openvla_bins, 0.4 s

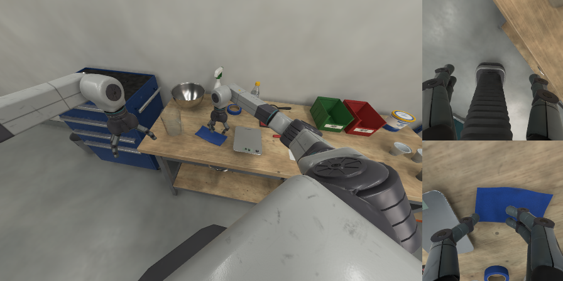R 41 -56 856, -2 67 75, -91 -32 26, 46, tips 0 -32 146, 12 31 146, -12 31 147. L -303 16 577, -2 67 74, 83 -41 39, 126, tips 0 75 145, 12 -74 147, -12 -74 147. Camera 683, 2 -67 -75

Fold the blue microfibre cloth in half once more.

132 129 132 127 146 148 92 128 128 128 128 128 128 128 128 128 128 128 128 128 128 128 255 128 128 128 128 128 128 128 128 128
